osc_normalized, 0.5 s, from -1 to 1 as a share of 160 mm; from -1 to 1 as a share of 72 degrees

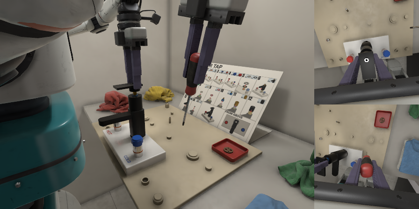R 395 -112 303, 0 21 -98, 0 -98 -21, 29. L 333 99 249, 0 0 -100, -1 -100 0, 41. Base. Camera 117 -397 382, 49 79 -36, 85 -53 -2

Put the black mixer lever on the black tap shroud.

[0.000, 0.000, 0.000, 0.000, 0.000, 0.000, 1.00, 0.002, -0.015, 0.001, 0.002, 0.002, -0.006, 0.51, 0.000, 0.000, 0.000]
